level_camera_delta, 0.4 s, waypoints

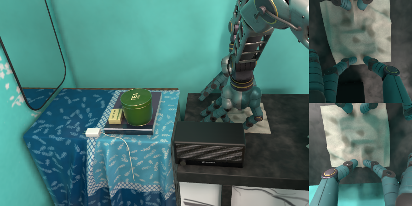R 321 803 1164, -2 98 -21, -97 3 24, 18, tips 0 -25 232, 37 164 207, 0 22 234, -37 165 206. L 289 803 975, 8 98 19, 96 -2 -27, 22, tips 0 25 232, 37 -158 212, 0 -25 234, -37 -164 207. Camera 1770, -6 56 83, 100 10 0

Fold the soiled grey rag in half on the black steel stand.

R498504500500500501486t500507500i500500500m500492500r500500500 L501505499500500500488t500495500i500494494m500507500r500499500
